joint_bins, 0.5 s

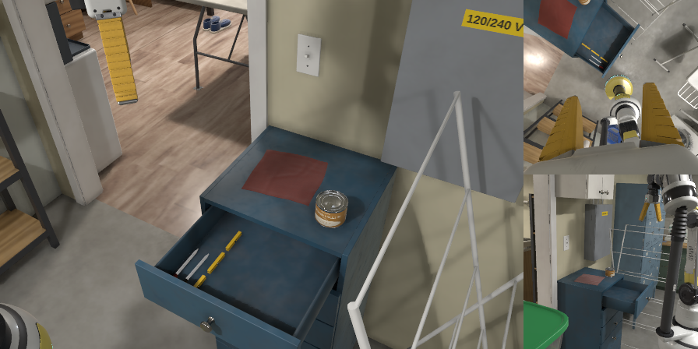R joints -8 8 53 0 90 6, 455 58 626, 1 0 -100, 3 -100 0, 111. Torso joints 114. Camera 496 -631 982, 19 74 -64, 97 -26 -1

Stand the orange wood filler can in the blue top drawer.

130 139 176 134 113 93 255 128
